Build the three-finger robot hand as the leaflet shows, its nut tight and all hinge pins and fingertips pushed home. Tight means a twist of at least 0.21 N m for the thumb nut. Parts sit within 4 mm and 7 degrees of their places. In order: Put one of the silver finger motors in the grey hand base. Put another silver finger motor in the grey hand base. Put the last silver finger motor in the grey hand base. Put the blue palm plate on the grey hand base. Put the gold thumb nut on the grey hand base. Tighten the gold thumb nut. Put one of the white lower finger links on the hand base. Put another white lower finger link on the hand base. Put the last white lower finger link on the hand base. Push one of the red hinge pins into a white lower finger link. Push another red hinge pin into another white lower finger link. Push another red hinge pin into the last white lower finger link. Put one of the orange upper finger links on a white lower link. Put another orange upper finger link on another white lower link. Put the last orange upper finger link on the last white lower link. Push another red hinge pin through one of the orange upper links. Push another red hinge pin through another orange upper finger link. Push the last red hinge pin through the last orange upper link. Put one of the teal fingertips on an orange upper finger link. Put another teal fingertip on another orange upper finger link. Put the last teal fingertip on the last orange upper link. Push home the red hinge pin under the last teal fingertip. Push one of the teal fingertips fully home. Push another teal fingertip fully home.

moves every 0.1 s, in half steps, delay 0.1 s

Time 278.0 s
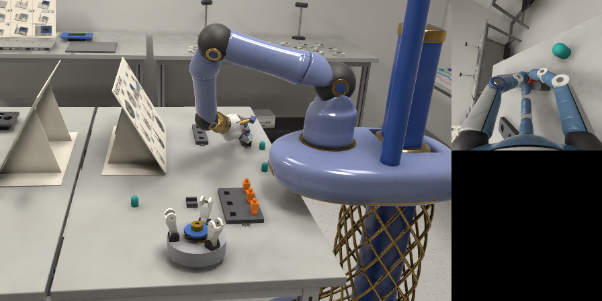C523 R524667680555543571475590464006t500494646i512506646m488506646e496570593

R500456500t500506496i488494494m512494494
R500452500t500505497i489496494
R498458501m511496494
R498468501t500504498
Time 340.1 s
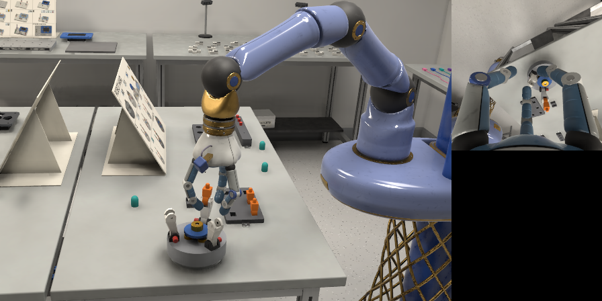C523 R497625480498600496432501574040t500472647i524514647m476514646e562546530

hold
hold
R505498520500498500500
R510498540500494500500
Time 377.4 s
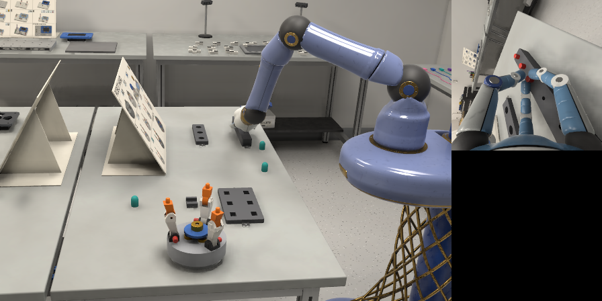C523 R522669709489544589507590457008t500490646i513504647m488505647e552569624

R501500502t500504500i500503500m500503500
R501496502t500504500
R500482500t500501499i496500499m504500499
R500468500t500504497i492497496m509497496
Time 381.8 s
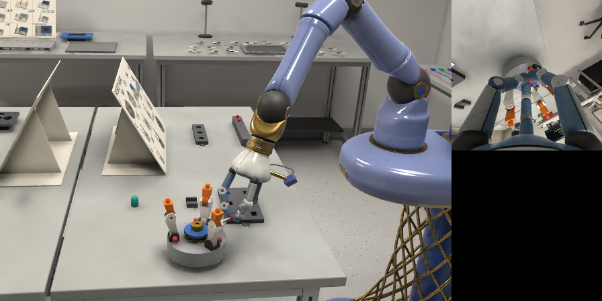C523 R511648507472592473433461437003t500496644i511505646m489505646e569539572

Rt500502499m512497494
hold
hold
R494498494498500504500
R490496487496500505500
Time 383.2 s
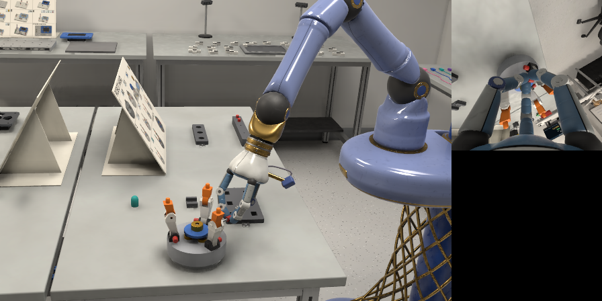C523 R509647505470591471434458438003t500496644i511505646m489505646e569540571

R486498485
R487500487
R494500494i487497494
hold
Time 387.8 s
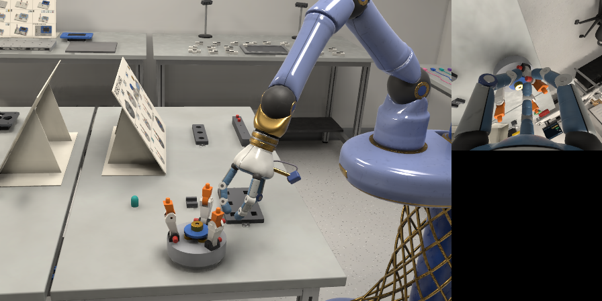C523 R511642501470591471434458438020t500482647i516509646m485510647e572538570

hold
R500496500
R500482500
R498464501
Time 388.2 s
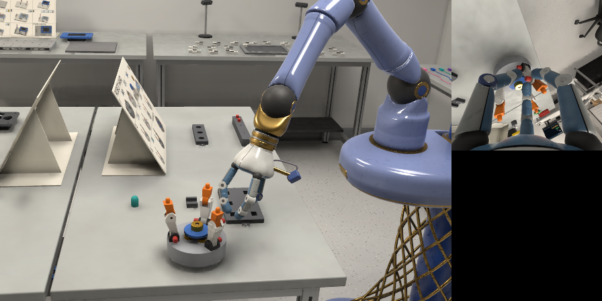C523 R511642501470591471434458438020t500482647i516509646m485509647e572537571

R499448503
R501442502
R503450501
R500464500
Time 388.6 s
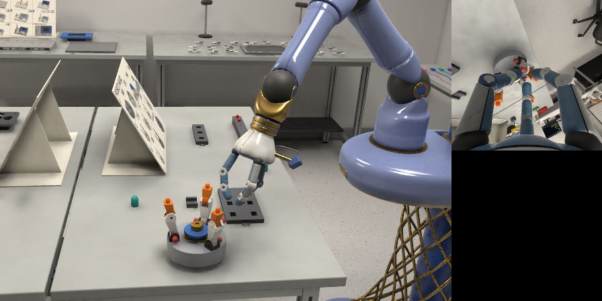C523 R511631501469591471434458438020t500482647i516509646m485509647e575533574

R499480498
R497490499
hold
R500498500
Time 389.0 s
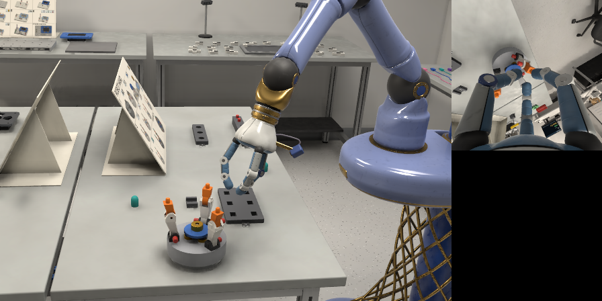C523 R511627501470591471434458438020t500482647i516509646m485509647e576532575

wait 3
B501500500
B506500500
B514500500
B522500500
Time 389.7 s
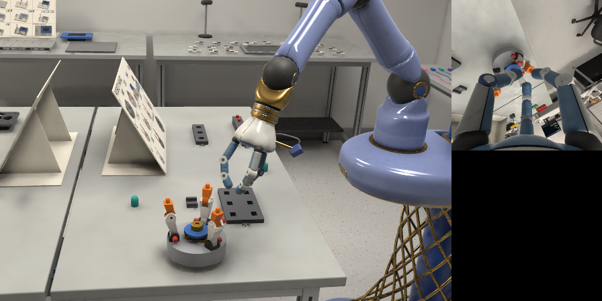C523 R510627501469591471434458438020t500482647i516509646m485509647e573532575

B528500500
B533500500
B537499500
B541499499
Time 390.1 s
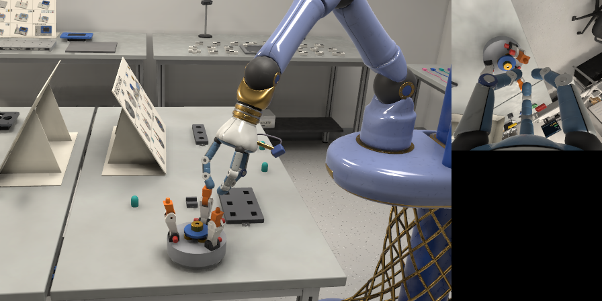C523 R497627499470591471434458438020t500482647i516509646m485509647e560532573

B544500499
B543500500
B542500500
B539500500
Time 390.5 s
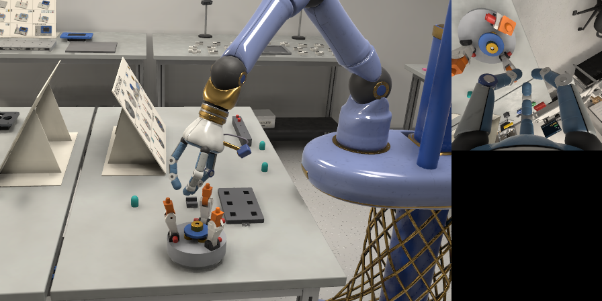C523 R479627497470591471434458438020t500482647i516509646m485509647e542532571

B537500500
B532500500
B526500500
B519500500
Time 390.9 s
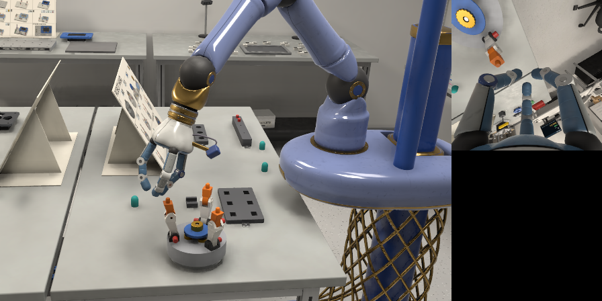C523 R465627495470591471434458438020t500482647i516509646m485509647e529532569

B511500500
hold
hold
hold
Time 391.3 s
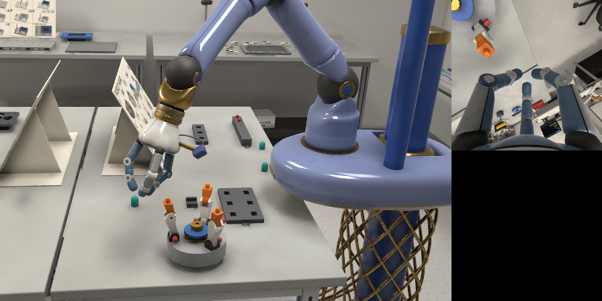C523 R461627495470591471434458438020t500482647i516509646m485509647e526532568

hold
R504500519503500498500
R512498539507500496500
R517498564511498491500
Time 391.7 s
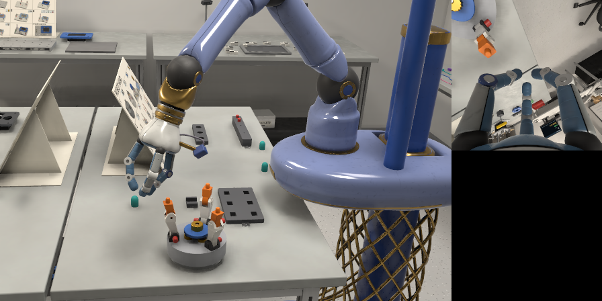C523 R462627497470592473433460437020t500482647i516509646m485509647e527531570

R523500584514498489500
R527500603518498487500
R531500617520498483500
R529502622522498482500
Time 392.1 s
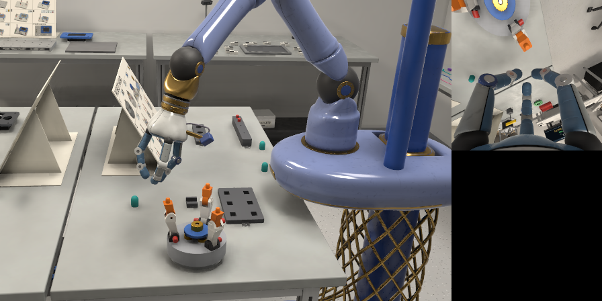C523 R467627516477596482432471433020t500482647i516509646m485509647e531526579

R529504627524498481500
R528506628524498481500
R528506628524498481500
R529508630524498481500
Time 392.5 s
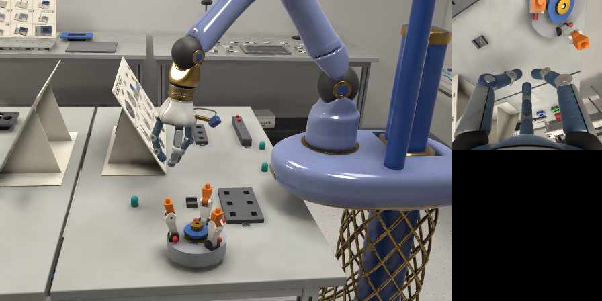C523 R473629542490599497430490429020t500482647i516509646m485509647e535522587

R531508629524498481500
R531508629524498481500
R528506628523498479500
R525510627523498479500
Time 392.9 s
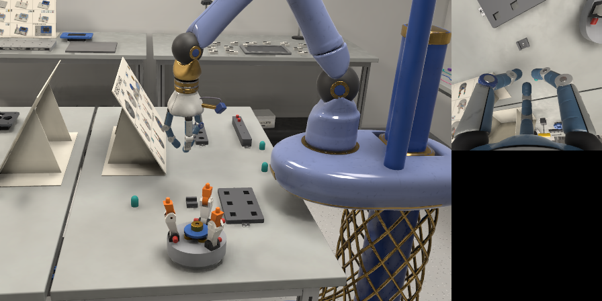C523 R479631569502599512431510428020t500482647i516509646m485509647e538521592

R524512626523498479500e489506528
R527514626524498481500e487508529
R528514628524498481500
R528514628524498481500
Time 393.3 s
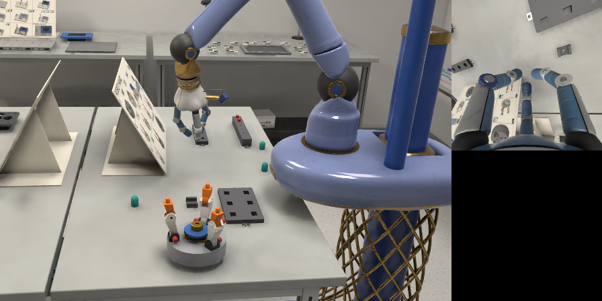C523 R485633595515595527435530430020t500482647i516509646m485509647e536522598

R527514626521498480500
R531514629521498480500
R533516629523498479500
R536518626524498481500
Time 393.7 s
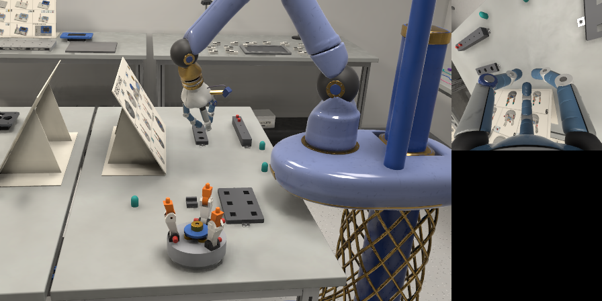C523 R491637622527588540442548435020t500482647i515509646m485509647e532525603

R535520628524498481500
R534522627521496480500
R530522624521496480500
R526524622521498480500e464544540
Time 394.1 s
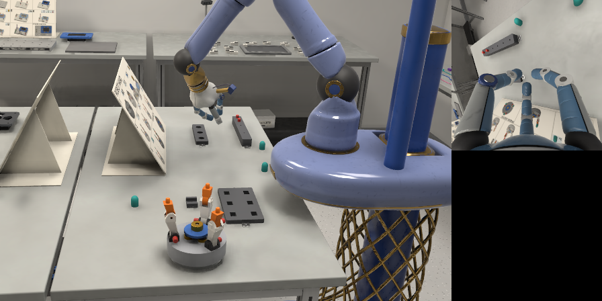C523 R498641648538576552451564442020t500482647i515509646m485509647e526531610

R527528626523498479500
R527530626521498480500
R528528625521498480500
R527530623522498482500
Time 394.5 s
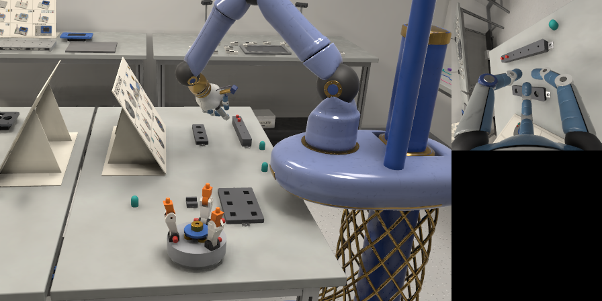C523 R504647674548562562461578451019t500482647i515509646m485509647e518542619

R527536626520498483500
R530542624517498485500e475578555
R533546618513496487500e483578557
R533548602511496491500
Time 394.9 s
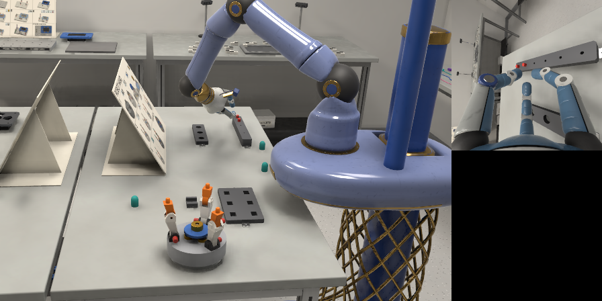C523 R511654700555548568471588461019t500482647i515509646m485509647e513558630

R526550582
R520544556503498498500
R515536537
R514526527
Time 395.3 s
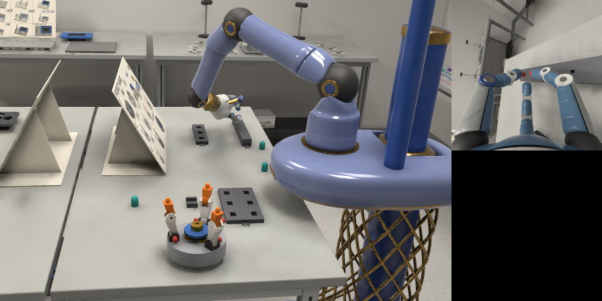C523 R516664715556543571475590464019t500482647i515509646m485509647e512570637

R513518522
R509510515
R504506507
R501502502
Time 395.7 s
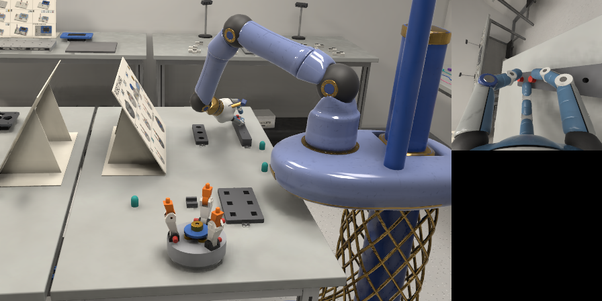C523 R518667719556543571475590465019t500482647i515509646m485509647e512572639

hold
hold
R500502500
R500504500i500501501
R500504500
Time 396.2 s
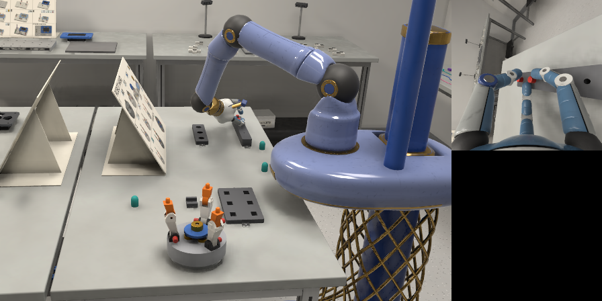C523 R518668719555543571475590464019t500482647i516507646m485509647e512572639

hold
Ri500503501
hold
Rt500503500i497501500m503499500
R500506500t500505500i494499500m504498500
R500508500t500505500m504498500
R500508500t500505500i494499500m505498500
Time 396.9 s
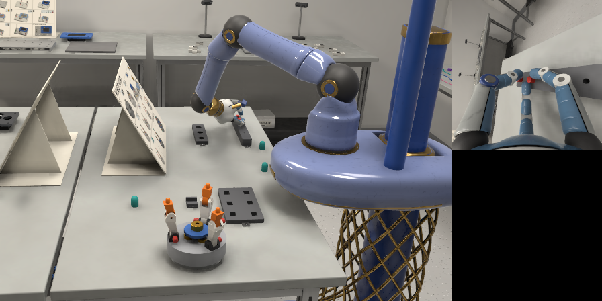C523 R518668719555543571475590464012t500486647i513505647m487506646e512573639

Rt500505500i499502500m500502500
R501506502t500505500
Rt500505500m500503500
R501502502t500505500i499504500
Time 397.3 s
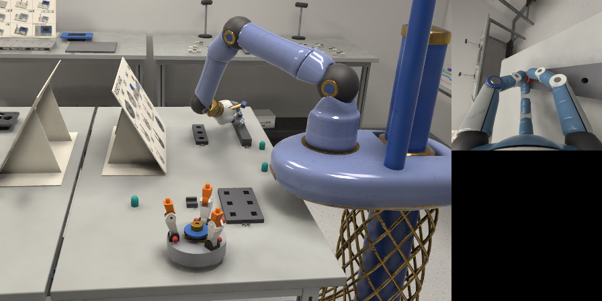C523 R518669719555543571475590465007t500492647i512502646m487504646e512573639

R501496502t500502498i494501498m505500499
R500482500t500505496i489498495m509497496
R500468500t500506495i486495493m513494493
R501454497t500505497i487494493
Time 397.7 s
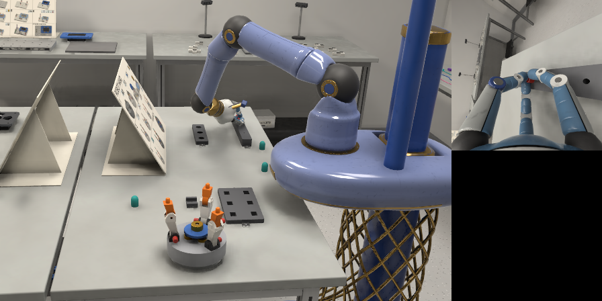C523 R518666719555543571475590464004t500495645i511504646m488505646e512570639

R500448493501500502500
R495440468502502503500t500503498
R488434437501504506500e512428462
R480434405504506514500e515418447
